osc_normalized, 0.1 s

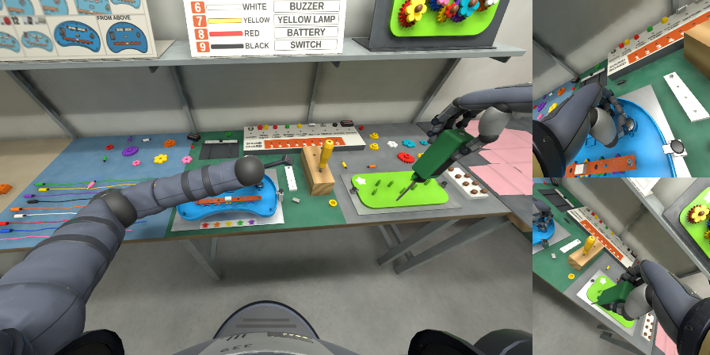R 419 -361 301, -1 0 -100, 97 23 -1, 35, tips 15 21 124, 20 71 125, 4 71 126, -13 71 121, -28 67 109. L 552 31 44, 13 -11 -99, -96 -26 -10, 0, tips 17 -35 107, 19 -53 108, 7 -43 71, -10 -41 63, -22 -39 58. Base. Head 0 49. Camera 129 -1 534, 66 0 -75, 0 -100 0

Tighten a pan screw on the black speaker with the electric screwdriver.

[0.000, 0.000, 0.000, 0.000, 0.000, 0.000, 0.58, 0.000, 0.000, 0.000, 0.000, 0.000, 0.000, 0.000, 0.000, 0.000, 0.000, 0.000, 0.000, 0.000, 0.000, 0.000, -0.003, 0.001, -0.003, 0.000, 0.000, 0.000, 1.00, 0.000, 0.000, 0.000, 0.000, 0.000, 0.000, 0.000, 0.000, 0.000, 0.000, 0.000, 0.000, 0.000, 0.000, 0.000, 0.000, 0.000, 0.000, 0.000, 0.000]
